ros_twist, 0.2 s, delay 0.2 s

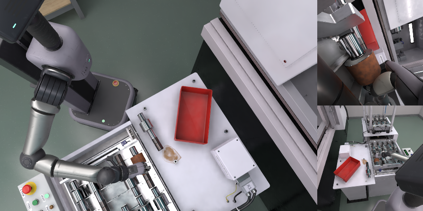R 469 -360 38, 39 -8 -92, 75 60 27, 3, tips 12 30 102, 20 46 105, 4 46 103, -9 36 49. Camera 518 -290 1120, -6 21 -98, 97 26 0

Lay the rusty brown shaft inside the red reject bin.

twist: {linear: {x: 0.027, y: 0.053, z: 0.186}, angular: {x: 0.00, y: 0.00, z: 0.00}}
gripper: {position: 0.000}
thumb: {thumb_x: 0.000, thumb_y: 0.000, thumb_z: 0.000}
index: {index_x: 0.000, index_y: 0.000, index_z: 0.000}
middle: {middle_x: -0.002, middle_y: 0.005, middle_z: 0.005}
ring: {ring_x: -0.001, ring_y: 0.000, ring_z: -0.007}
